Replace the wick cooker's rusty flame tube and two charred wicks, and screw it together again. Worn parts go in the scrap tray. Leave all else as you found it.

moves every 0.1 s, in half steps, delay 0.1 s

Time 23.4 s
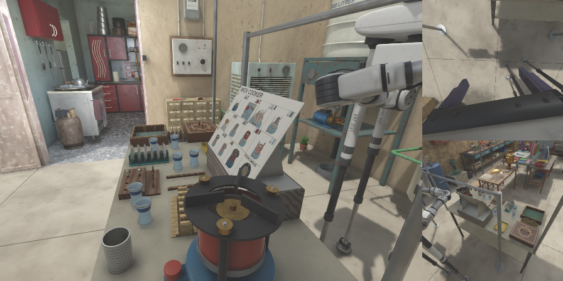C520 R650545344500600500451500587110e590516405

hold
B499499497
B497496491
B493492482
B489489472
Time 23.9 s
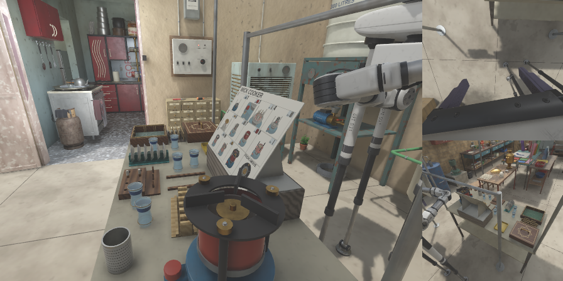C520 R648545346500600500452500588110e589516407

B485485463
B482482454
B479479447
B477477440
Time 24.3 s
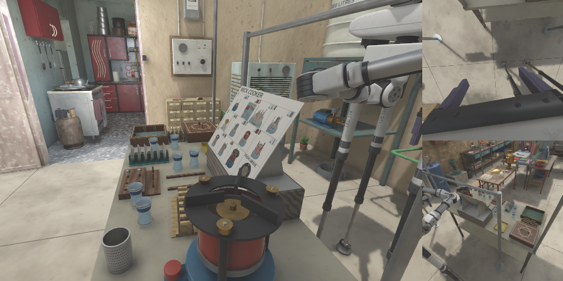C520 R636545365500600500463500593110e585516429

B474474434
B472472429
B470471425
B469471422
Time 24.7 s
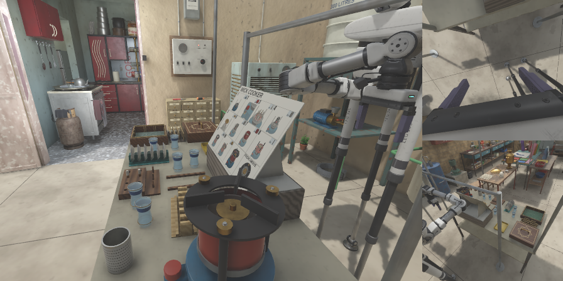C520 R619545405500600500485500599110e584516483

B468470420
B468469420
B468469420
B468470422
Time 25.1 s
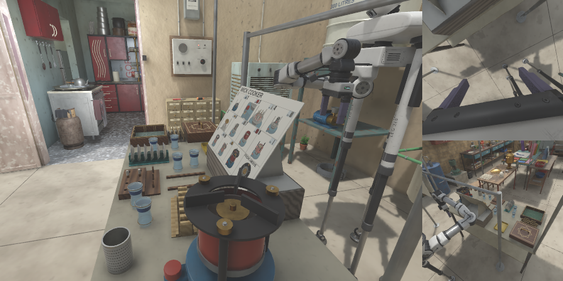C520 R611545443500600500506500600110e592516521

B470471425
B472473429
B474474433
B476476439
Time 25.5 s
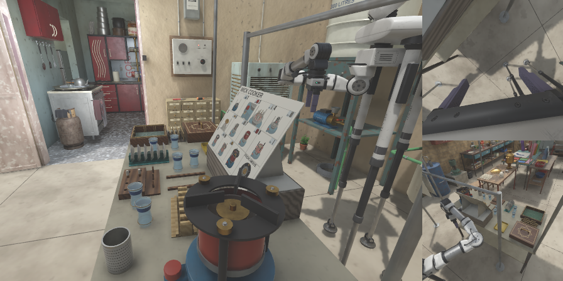C520 R613545485500600500527500596110e611516566

B479479446
B482482453
B485485461
B488488470
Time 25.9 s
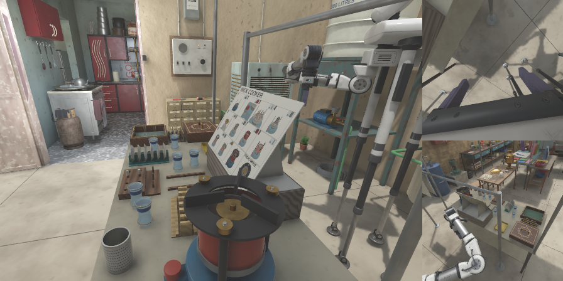C520 R620545516500600500543500590110e635516600

B492492480
B496496489
B501498497
B505497500
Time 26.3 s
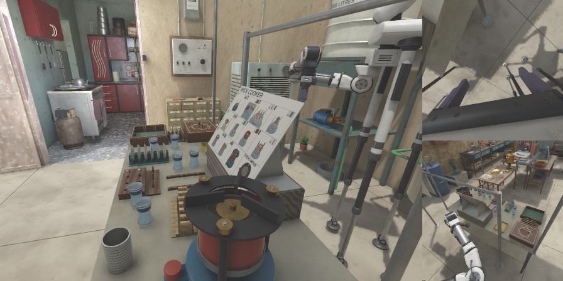C520 R622545523500600500547500588110e641516606

B511495499
B516492497
B522489496
B528486495
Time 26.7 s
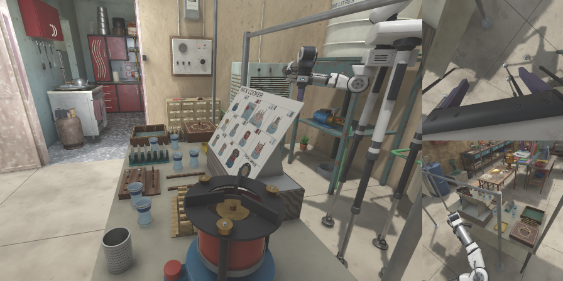C520 R619545528500600500547500588110e639516610

B533483495
B537481494
B542479493
B547476492
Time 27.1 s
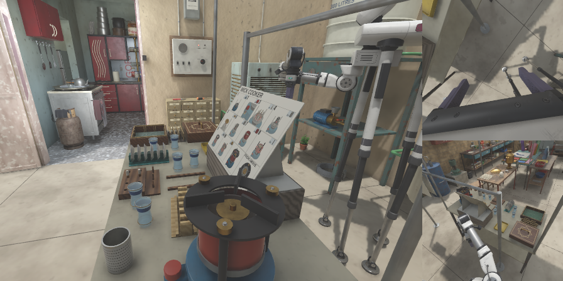C520 R609545544500600500548500587110e631516624

B551474492
B554473492
B557471491
B559470490
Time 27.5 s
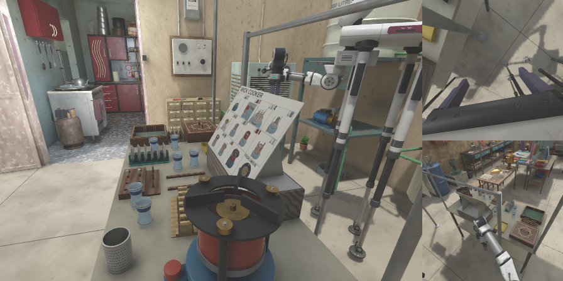C520 R593545571500600500551500586110e616516654

B562468490
B564467490
B566467490
B567467489
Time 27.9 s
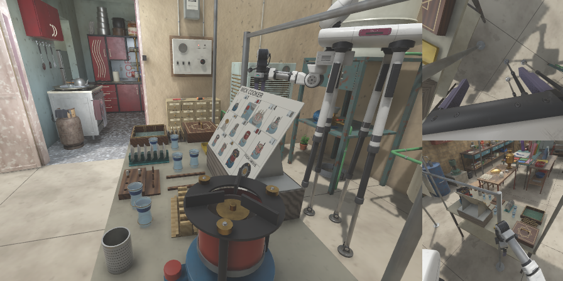C520 R579545598500600500553500585110e606516676

B567466489
B566466489
B566466489
B565467489
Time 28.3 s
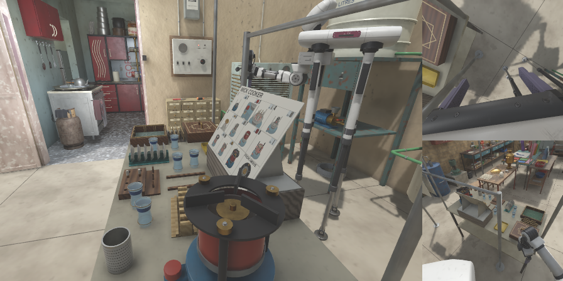C520 R561545634500600500556500583110e589516715

B564468490
B562469491
B559470491
B556471491
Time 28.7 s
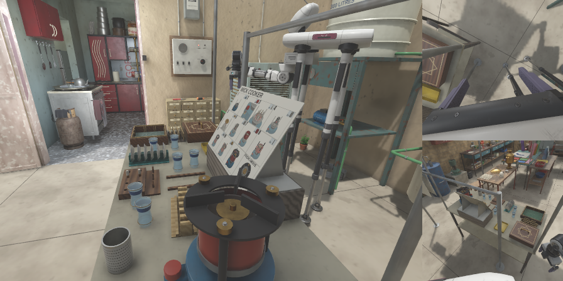C520 R549545661500600500558500581110e580516737

B553473491
B550475492
B546477493
B541479493
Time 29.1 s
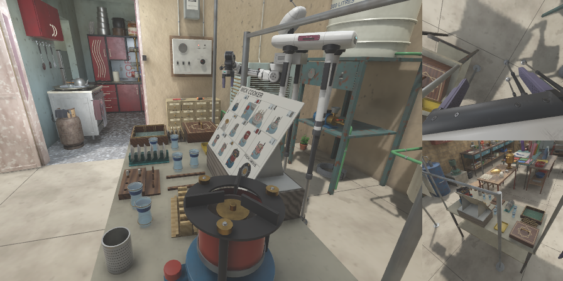C520 R536545690500600500560500580110e569516769

B536482494
B531485495
B526487496
B520490497
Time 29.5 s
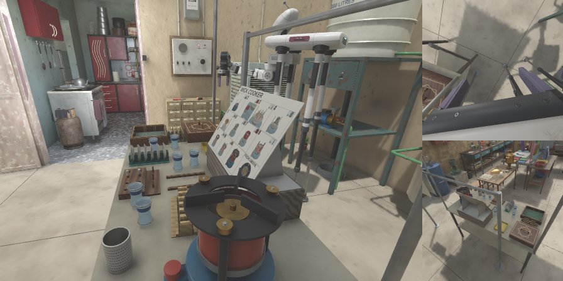C520 R531545704500600500562500579110e565516781

B515492498
B509495498
B504498499
B503500501
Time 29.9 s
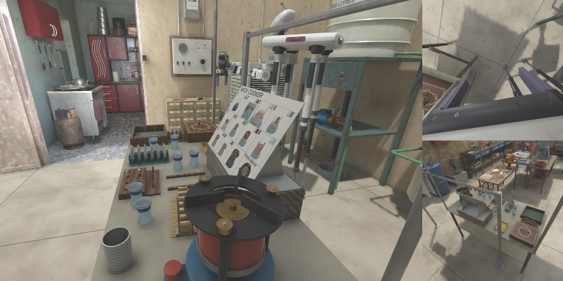C520 R528545711500600500562500578110e562516789

B505501503
B510501506
B514501508
B519501510
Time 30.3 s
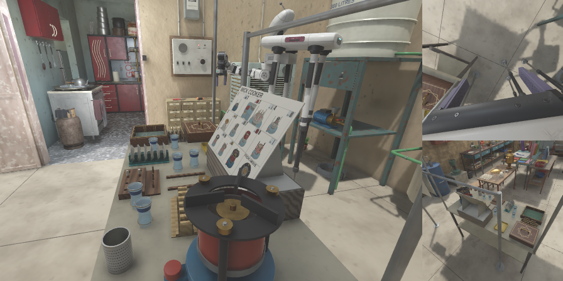C520 R526545711500600500561500579110e559516790

B522501512
B526502514
B530502517
B534503519
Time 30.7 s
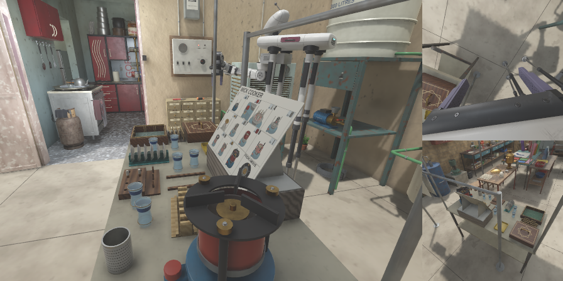C520 R517545711500600500558500581110e549516791

B537503521
B541504523
B544504525
B547504527
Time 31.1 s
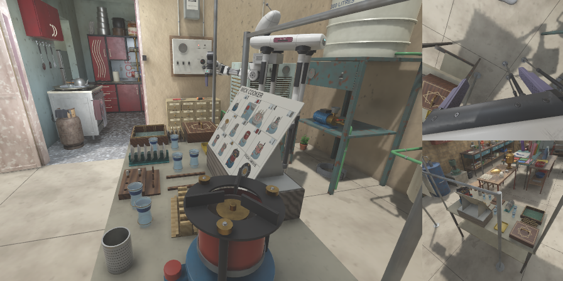C520 R502545709500600500553500585110e530516791

B550504528
B554505530
B557506532
B560506534
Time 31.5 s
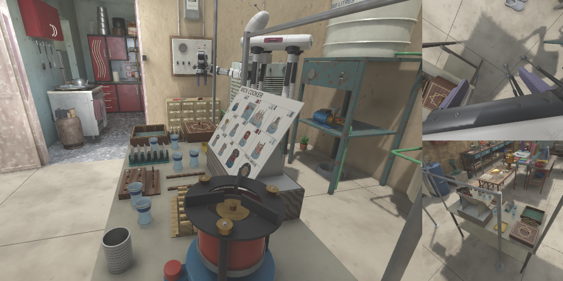C520 R483545706500600500545500589110e504516790

B562506535
B564506536
B566506537
B568507538
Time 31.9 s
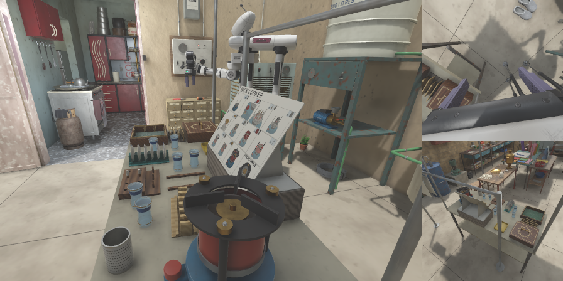C520 R460545699500600500536500593110e473516785

B570507539
B572508541
B574508542
B575508542
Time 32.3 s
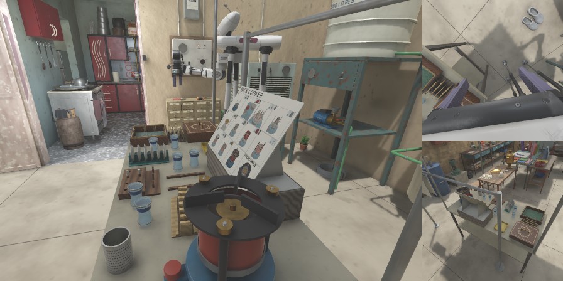C520 R435545689500600500524500597110e438516776

B575507542
B576508543
B577508544
B577508544
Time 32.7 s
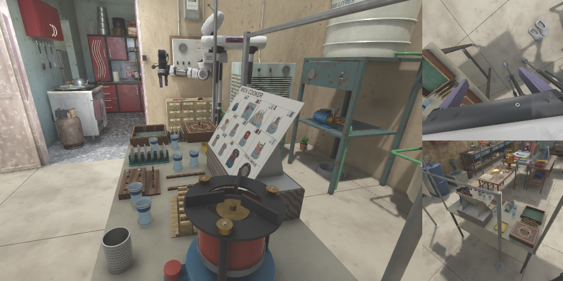C520 R406545673500600500510500599110e393516758

B577508543
B577508543
B577508543
B577508543
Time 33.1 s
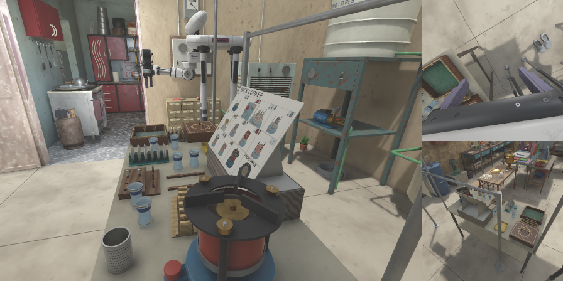C520 R386545658500600500499500600110e367516743

B576508543
B575508543
B573508542
B572507540
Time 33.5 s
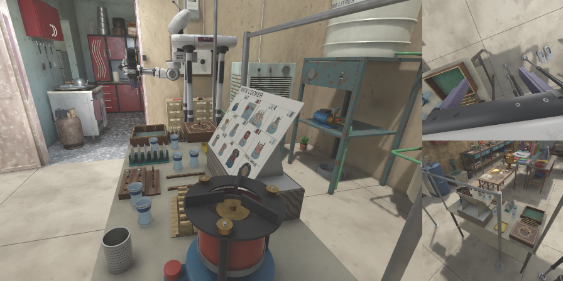C520 R362545635500600500485500599110e328516713

B571507539
B569507539
B567507538
B565506537
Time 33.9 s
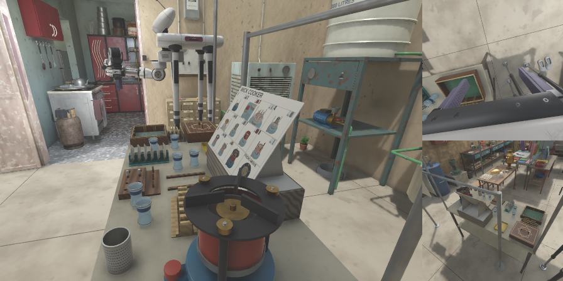C520 R346545614500600500473500596110e302516688

B562506535
B560506534
B557506532
B554505531
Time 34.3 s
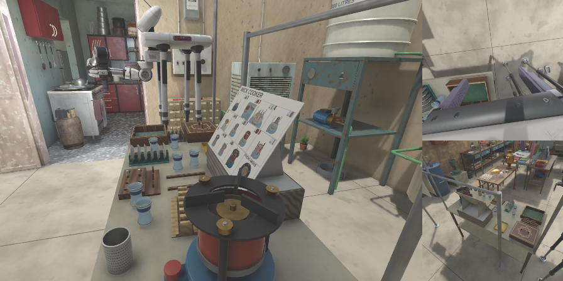C520 R335545597500600500465500594110e287516670

B551505529
B549504527
B545504525
B542503523
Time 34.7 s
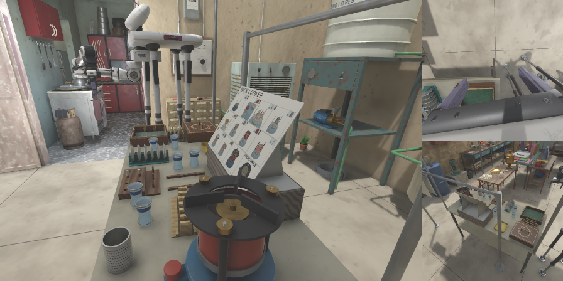C520 R326545580500600500457500590110e272516648

B538503521
B534503520
B530503518
B527502515
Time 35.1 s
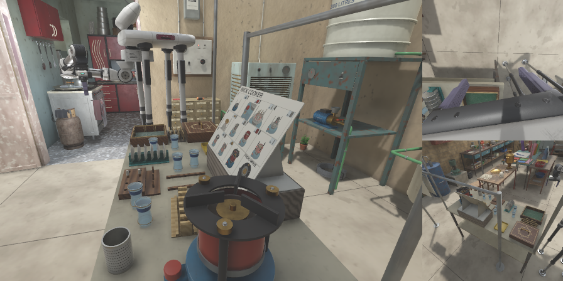C520 R320545567500600500451500587110e262516630

B523502512
B519501511
B515501509
B511501506
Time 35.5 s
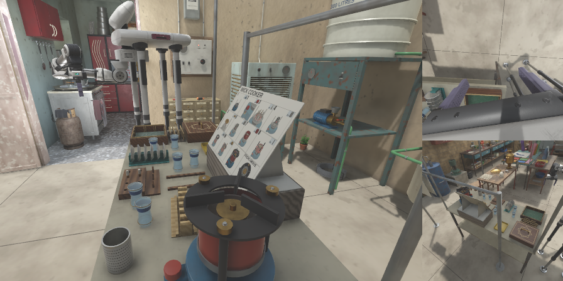C520 R317545559500600500448500585110e255516618

B507501503
hold
B502499502
B504497505
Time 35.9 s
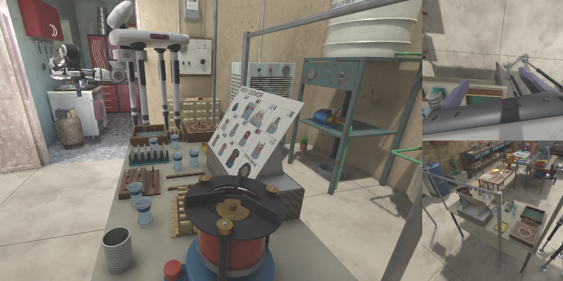C520 R317545557500600500447500585110e254516616

B508496509
B511495512
B515494515
B518492519
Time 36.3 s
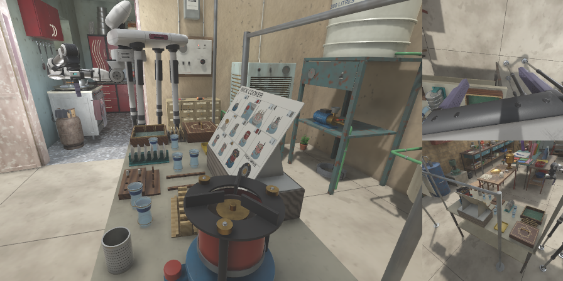C520 R316545554500600500445500583110e252516611

B522491522
B525489525
B527488529
B530487532
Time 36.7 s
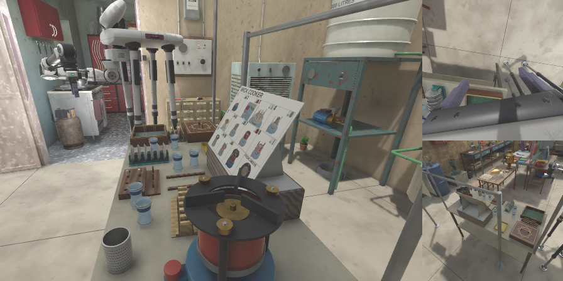C520 R316545548500600500439500579110e247516600

B534486535
B537485538
B539483541
B542482544
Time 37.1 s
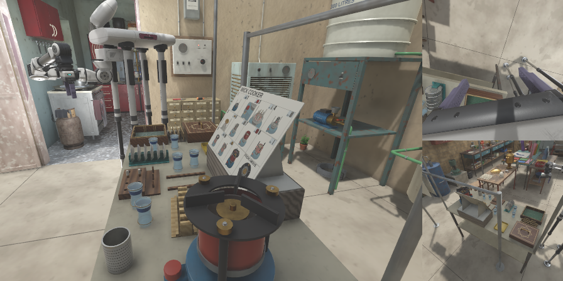C520 R316545540500600500431500573110e243516587

B545481547
B548481550
B550480552
B553479555
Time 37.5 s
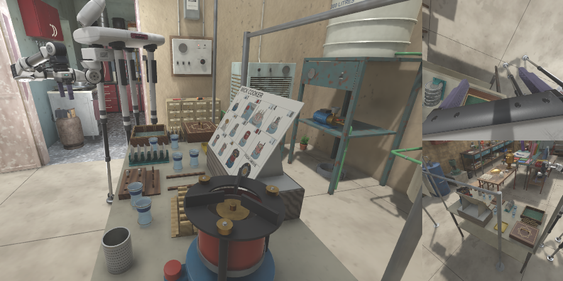C520 R317545526500600500421500561110e238516559

B555478557
B557477559
B559476561
B561476563
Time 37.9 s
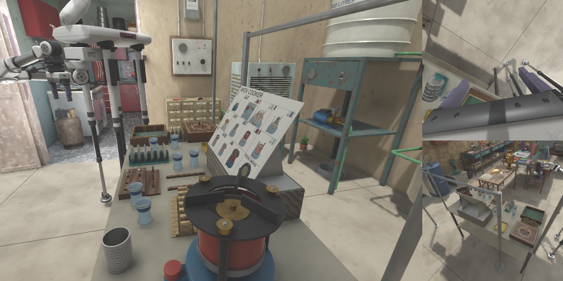C520 R321545514500600500412500548110e238516538

B563476565
B565475567
B567474569
B568473570
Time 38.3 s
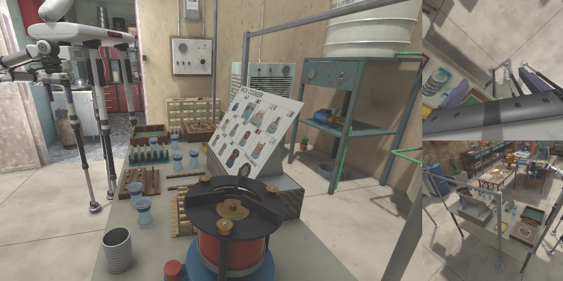C520 R329545498500600500405500530110e242516506

B569473571
B570473572
B571473573
B571473574
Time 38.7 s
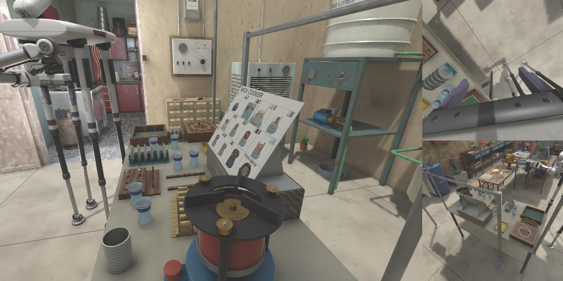C520 R341545482500600500400500506110e257516465

B572473574
B573472575
B573472575
B573472575
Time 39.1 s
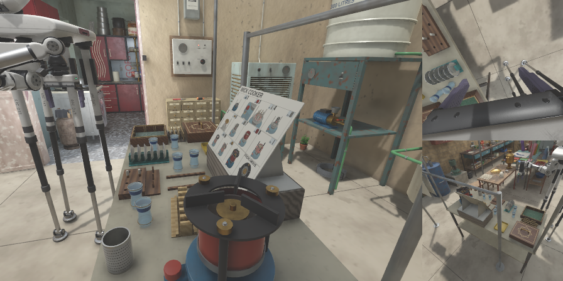C520 R354545472500600500401500487110e272516443

B573472575
B573472575
B573473575
B572473574
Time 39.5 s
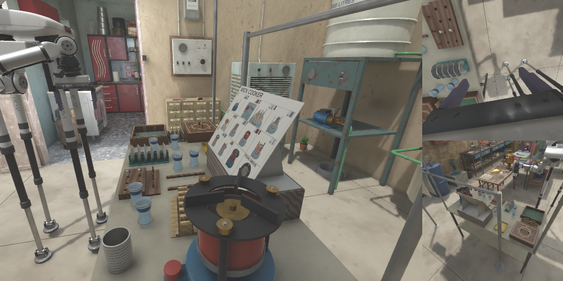C520 R371545463500600500406500465110e298516416

B571473574
B570473573
B569473572
B568473570
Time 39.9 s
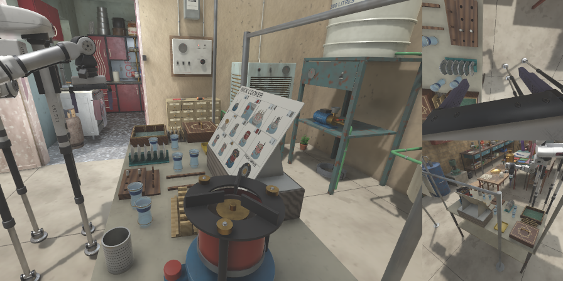C520 R390545459500600500416500446110e329516397

B567474569
B566474567
B564475566
B562476564
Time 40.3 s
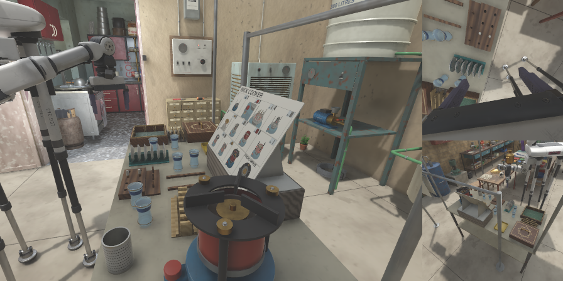C520 R407545458500600500429500430110e360516385

B560477562
B558477560
B556477558
B554478556
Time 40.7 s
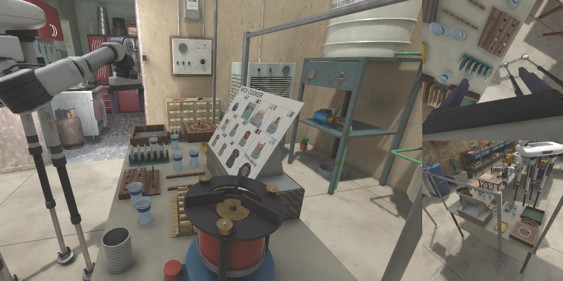C520 R423545460500600500443500418110e390516380

B551479554
B549480551
B546481548
B543482545
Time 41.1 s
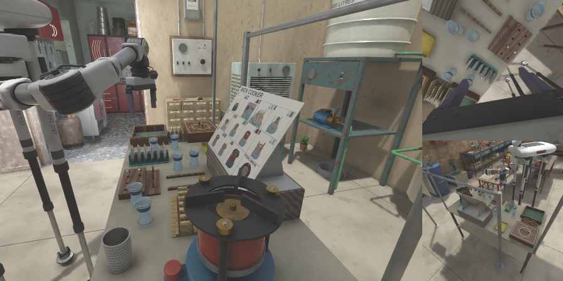C520 R436545465500600500456500410110e417516380

B541483542
B538484540
B535485537
B532487533
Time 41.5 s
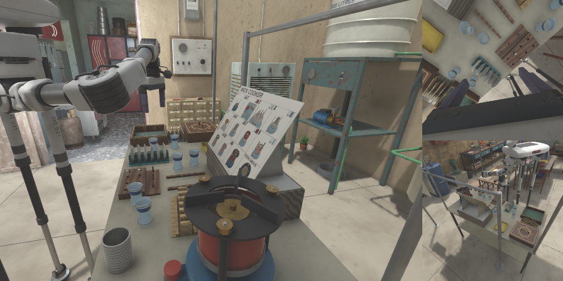C520 R445545469500600500468500405110e437516384

B529488530
B526489527
B522490524
B519491520
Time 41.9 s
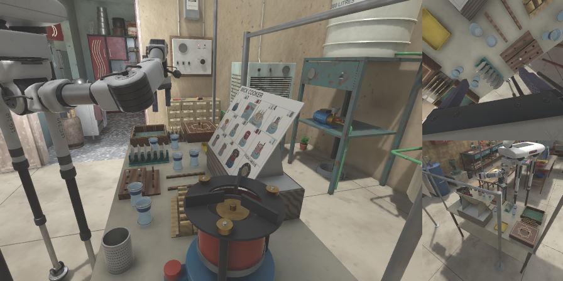C520 R452545474500600500476500403110e452516388

B516493517
B513494513
B509496510
B506497507
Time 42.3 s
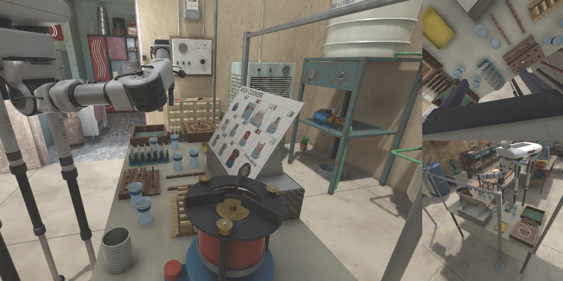C520 R455545476500600500481500402110e460516390

hold
hold
hold
R509496478500506500460e492482471
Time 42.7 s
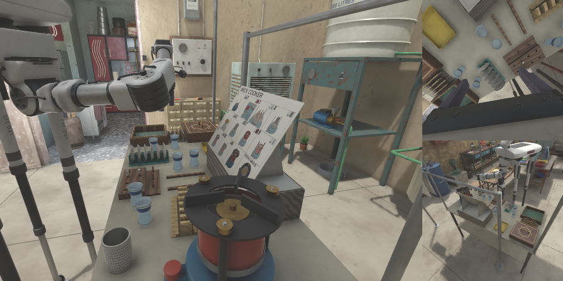C520 R455545476500600500481500402110e462516391

R518494451500516500460e479460437
R528490426500536500460e462434407
R532488414500558500500e445418397
R533488409500578500460e439432403
